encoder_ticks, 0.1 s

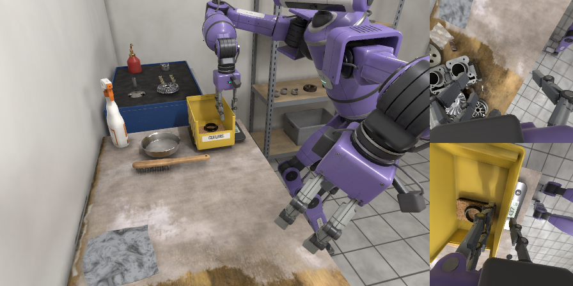R joints 129 57 -90 119 -82 77 -2, 481 -6 108, 0 0 -100, -100 0 0, 40. L joints 30 99 18 51 107 -101 -74, 506 666 230, 24 -29 -93, -76 -65 0, 128. Torso joints 352. Camera 733 973 592, -17 -83 -53, -98 22 -3
3511,2697,1024,3401,1116,2921,2028,40,2394,3169,2254,2633,3268,904,1204,128,352

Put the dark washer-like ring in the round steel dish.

3544,2707,1040,3398,1155,2943,2019,40,2392,3171,2258,2632,3269,902,1204,128,350
